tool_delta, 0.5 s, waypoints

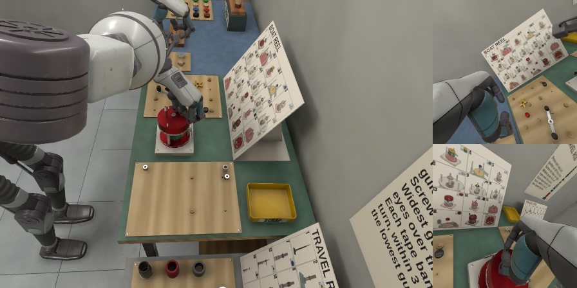R -42 621 592, 1 100 0, 77 -1 -64, 0, tips 24 43 133, 27 73 134, 9 55 87. L -103 539 902, 0 100 0, -100 0 -7, 13, tips 24 -35 134, 26 -81 135, 9 -54 93. Base. Camera 728, 6 78 62, 100 -8 0

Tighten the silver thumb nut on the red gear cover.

R500497501501499585499t500502500i500498500m500500498 L500500501500500500501t500501500i500499500m500500499 B500500500
